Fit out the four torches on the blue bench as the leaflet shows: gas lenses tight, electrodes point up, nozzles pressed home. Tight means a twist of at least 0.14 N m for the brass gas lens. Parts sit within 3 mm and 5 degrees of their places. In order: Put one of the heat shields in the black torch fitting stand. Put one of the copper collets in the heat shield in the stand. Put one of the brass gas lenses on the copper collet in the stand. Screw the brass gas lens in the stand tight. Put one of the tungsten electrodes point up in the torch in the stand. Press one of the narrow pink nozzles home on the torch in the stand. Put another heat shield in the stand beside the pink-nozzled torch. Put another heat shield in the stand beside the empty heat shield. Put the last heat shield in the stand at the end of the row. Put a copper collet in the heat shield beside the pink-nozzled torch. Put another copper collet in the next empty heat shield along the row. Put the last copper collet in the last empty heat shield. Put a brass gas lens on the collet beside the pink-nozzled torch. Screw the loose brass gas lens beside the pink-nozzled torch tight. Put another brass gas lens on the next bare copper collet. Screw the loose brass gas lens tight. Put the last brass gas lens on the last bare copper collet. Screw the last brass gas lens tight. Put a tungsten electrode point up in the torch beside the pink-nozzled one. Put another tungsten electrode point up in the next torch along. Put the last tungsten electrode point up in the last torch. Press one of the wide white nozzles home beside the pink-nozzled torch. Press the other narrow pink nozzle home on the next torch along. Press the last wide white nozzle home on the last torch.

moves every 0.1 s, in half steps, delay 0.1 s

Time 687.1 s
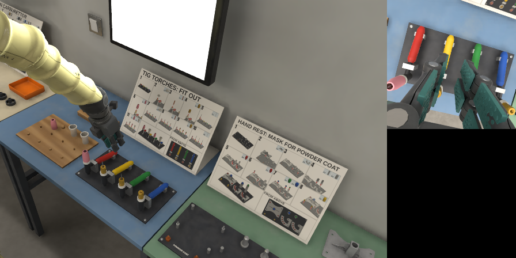C540 R449707469518595525581499442022e406563379

R454500582
R454500582500500500500e481504567
R456498579e488508558
R456498579500500500500
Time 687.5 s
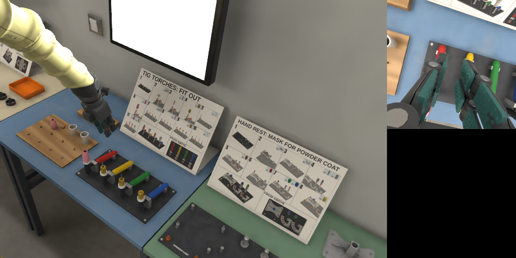C540 R439707487519595523581498441022e401562396

R456498581
R455498584500498500500e483510562
R455498584500498500500
R456498581
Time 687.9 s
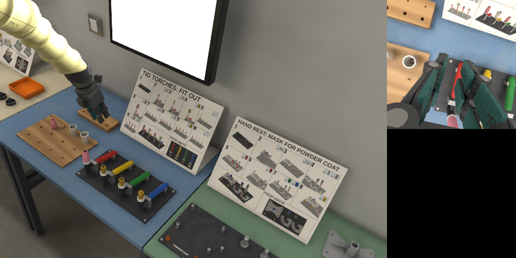C540 R429706505519596523581498442022e396564410

R456498581500500500500e480516559
R459500582
R463504583500500500500
R465506586
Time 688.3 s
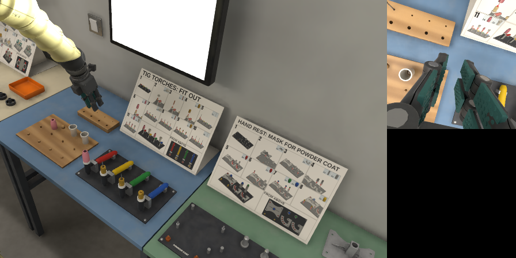C540 R420706523519596522581497442022e392567424

R467508588
R469508587499500498500e488532563
R470508584
R472508584
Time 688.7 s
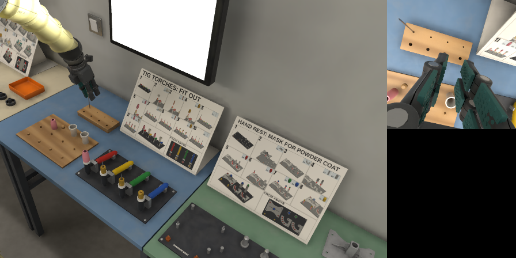C540 R413708542520596521581496441022e388573438

R470508584
R470508582
R471508580
R474512572
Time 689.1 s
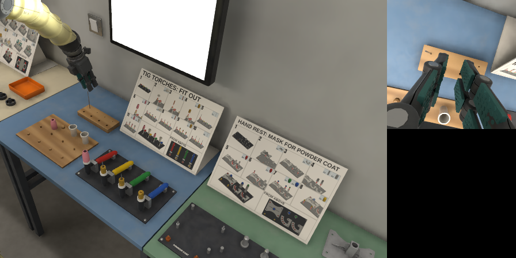C540 R406710560520596521581496441022e384581451

R480516559
R489522543
R496530527
R500528517
